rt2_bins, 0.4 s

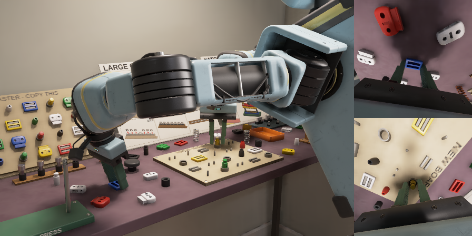R 409 54 35, 0 0 -100, 84 55 0, 24. L 439 444 16, -3 -29 -96, 99 -13 0, 39. Base. Camera -251 1017 397, 63 -73 -24, -76 -65 0

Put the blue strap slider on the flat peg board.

0 128 128 133 128 128 128 200 128 128 136 128 128 128 185 128 128 128
